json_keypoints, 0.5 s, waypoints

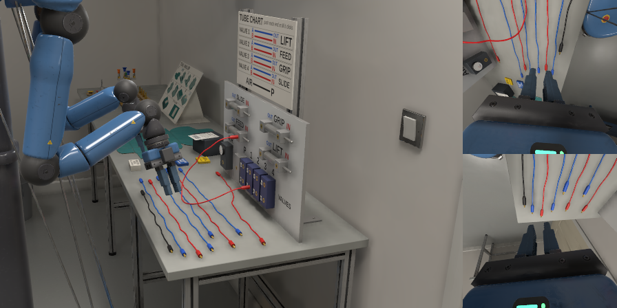R 334 -240 169, 21 -36 -91, 96 26 12, 18. L 343 140 180, 32 23 -92, -94 20 -28, 18. Base. Camera -19 -1608 734, 34 89 -31, 94 -35 2
{"right": {"points": [308.5, -196.7, 277.9, 315.3, -244.9, 166.5, 352.2, -234.7, 171.0]}, "left": {"points": [304.5, 111.5, 290.0, 325.0, 143.6, 174.5, 361.1, 135.8, 185.2]}, "base": [0.0, 0.0, 0.000]}

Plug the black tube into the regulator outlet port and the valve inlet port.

{"right": {"points": [300.5, -223.5, 271.0, 293.6, -267.0, 157.8, 331.9, -266.7, 161.8]}, "left": {"points": [292.5, 120.6, 272.5, 304.6, 147.5, 154.6, 341.8, 148.0, 164.8]}, "base": [-0.1, 0.0, 0.000]}
